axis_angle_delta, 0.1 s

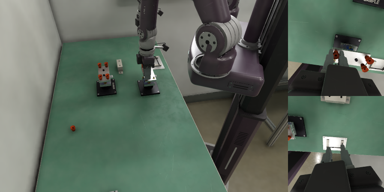R 435 -205 992, 0 0 -100, 71 -70 0, 27. L 331 51 942, -1 0 -100, 50 -87 0, 17. Base. Camera 74 807 1554, 25 -69 -68, -94 -34 -1

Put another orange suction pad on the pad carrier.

right position: 0.0 0.0 0.0
left position: 0.0 0.0 0.1; rotation: -0.93 -0.36 0.06 0.3; gripper: 1.0
base: 0.0 0.0 0.0
